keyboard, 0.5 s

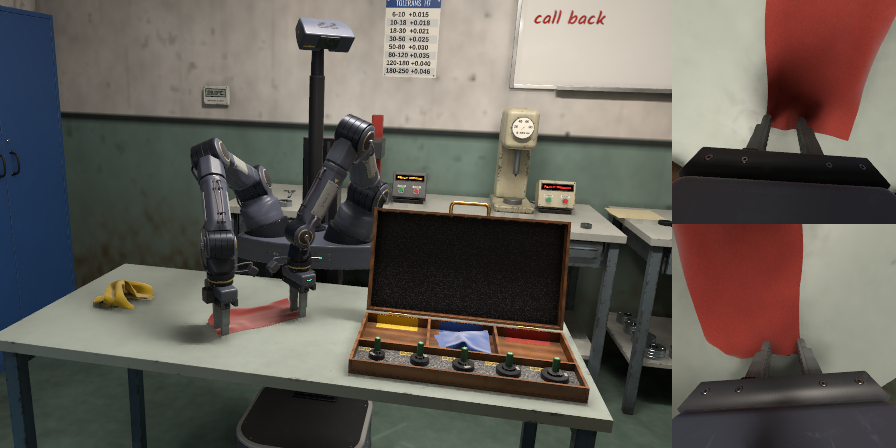R -279 623 1346, 0 100 0, 56 0 -83, 36. L -87 623 1476, -1 100 0, -56 0 83, 36. Base. Camera 636, 1 24 97, 100 -3 0

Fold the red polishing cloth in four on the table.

R> a1 x5 L> a1 x6
